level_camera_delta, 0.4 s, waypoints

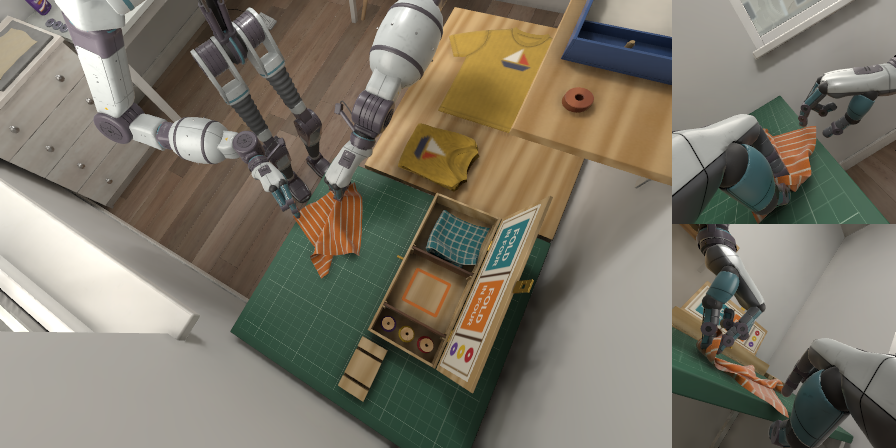R -275 856 362, 39 65 -65, 32 -76 -56, 23, tips 21 28 154, 22 88 155, 9 54 93. L -130 831 402, -15 98 -11, 52 17 84, 0, tips 15 -46 153, 26 -60 154, 9 -55 87. Base. Camera 1666, -16 93 33, 99 17 0

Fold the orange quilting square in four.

R512503489500500500499t500500500i500500500m500500499 L500501500499499500501t506496500i500504499m500500499 B500500500
